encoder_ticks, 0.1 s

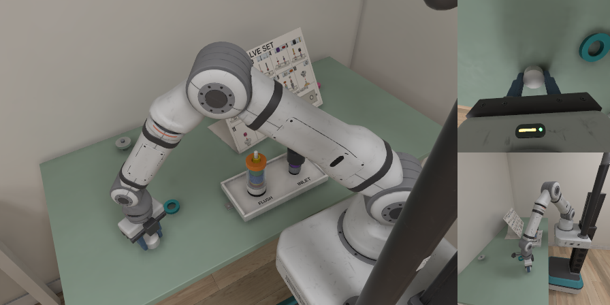R joints -57 48 98 0 33 34, 366 469 818, 0 0 -100, 39 -92 0, 41. Torso joints 520. Base. Camera -195 442 1627, 66 -27 -70, -43 -90 -7
1401,2595,3167,2047,2428,2435,41,520,0,0,2048

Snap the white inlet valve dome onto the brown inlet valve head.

1403,2571,3175,2047,2444,2433,31,520,0,0,2048
